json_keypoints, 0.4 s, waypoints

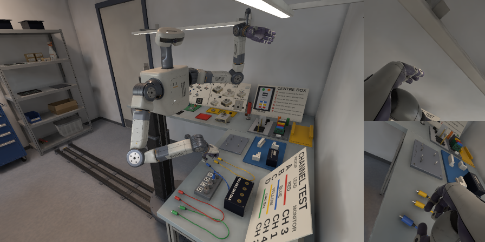R 380 -81 65, -7 11 -99, 26 96 9, 12, tips 17 28 106, 17 66 108, 7 43 74, -10 40 66, -22 39 59. L 509 244 722, 34 -93 -14, -92 -36 16, 96, tips 15 12 123, 21 -106 124, 4 -106 125, -13 -107 122, -28 -104 102. Base. Camera 763 -825 722, -55 72 -43, 81 58 -6
{"right": {"points": [388.9, -94.5, 184.3, 375.9, -96.5, 64.0, 384.0, -66.0, 66.8], "thumb": [17.0, 27.8, 106.0], "index": [17.4, 65.7, 107.6], "middle": [6.6, 43.2, 74.0], "ring": [-10.0, 40.3, 65.8], "little": [-21.8, 39.5, 59.1]}, "left": {"points": [468.1, 356.1, 738.6, 455.5, 223.6, 731.6, 562.1, 265.3, 712.6], "thumb": [15.0, 12.0, 123.1], "index": [21.1, -105.6, 124.2], "middle": [4.0, -106.2, 125.3], "ring": [-12.6, -106.9, 121.5], "little": [-28.2, -104.4, 102.2]}, "base": [0.0, 0.0, 0.000]}

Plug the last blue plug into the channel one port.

{"right": {"points": [408.1, -81.1, 130.1, 367.7, -83.4, 15.9, 379.1, -52.7, 16.0], "index": [17.3, 65.4, 107.6], "middle": [6.6, 43.8, 73.4], "ring": [-10.0, 40.6, 65.7], "little": [-21.5, 39.5, 59.1]}, "left": {"points": [468.2, 355.9, 738.2, 455.6, 223.4, 731.3, 562.2, 265.0, 712.2]}, "base": [-0.1, 0.0, 0.000]}
